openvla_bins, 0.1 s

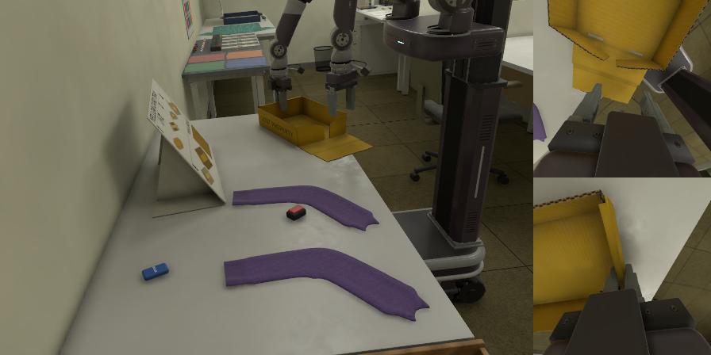R 59 -277 1658, 9 89 45, -48 -36 80, 14. L 243 -222 1368, 9 89 45, 79 -34 51, 70. Base. Camera 556, -8 -89 -45

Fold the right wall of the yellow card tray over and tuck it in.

125 129 126 127 122 126 24 128 128 128 128 128 128 191 128 128 128
